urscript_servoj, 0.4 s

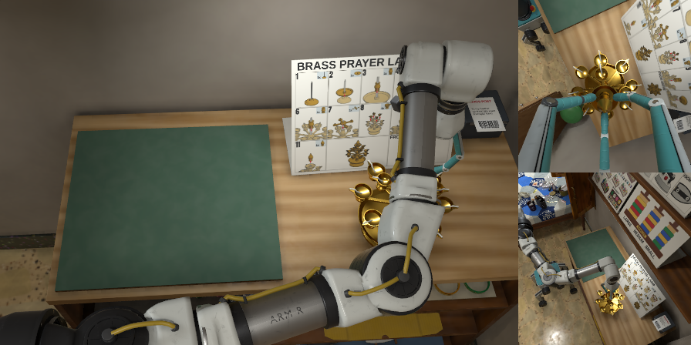R joints 81 81 -61 71 81 -107 40, 434 -752 259, 0 0 -100, 62 -78 0, 39, tips 0 -26 200, 22 13 199, -22 13 199. Torso joints 366. Base. Camera -172 -360 1183, 55 -6 -83, -7 -100 3
servoj([1.4148, 1.4133, -1.0570, 1.2390, 1.4205, -1.8689, 0.6934])
rq_move(199)
set_thumb([0.000, -0.026, 0.200])
set_index([0.022, 0.013, 0.199])
set_middle([-0.022, 0.013, 0.199])
set_torso([0.366])
set_base([0.000, 0.000, 0.0000])

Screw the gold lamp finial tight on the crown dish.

servoj([1.4049, 1.4123, -1.0421, 1.2361, 1.4186, -1.8712, -0.3297])
set_index([0.022, 0.012, 0.199])
